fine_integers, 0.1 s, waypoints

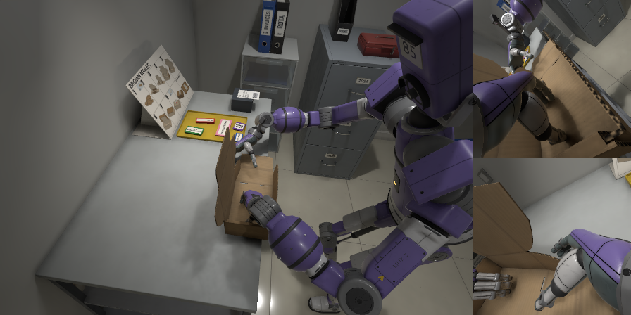R 552 -111 48, -17 87 -45, 97 8 -23, 92, tips 14 -7 124, 21 99 126, 4 100 125, -13 100 122. L 506 86 19, 29 -2 -96, -2 100 -3, 63, tips 14 -7 125, 21 -85 126, 4 -85 125, -12 -86 121. Base. Camera 519 595 805, 6 -70 -71, -99 -12 4
55152,-11055,4789,-15398,-14489,-6855,9197,1385,-728,12405,2135,9946,12551,411,9991,12505,-1256,9999,12195,50602,8567,1851,-325,28489,-382,6296,1431,-727,12453,2138,-8515,12568,377,-8529,12530,-1250,-8587,12148,0,0,0

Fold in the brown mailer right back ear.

52493,-11687,5483,-15215,-13677,-5438,9061,1481,-592,12430,2156,9894,12592,413,10004,12505,-1253,10012,12194,50678,8675,407,-343,28589,-445,4855,1732,-1138,12462,2147,-8518,12545,379,-8544,12532,-1248,-8602,12149,-5,34,2
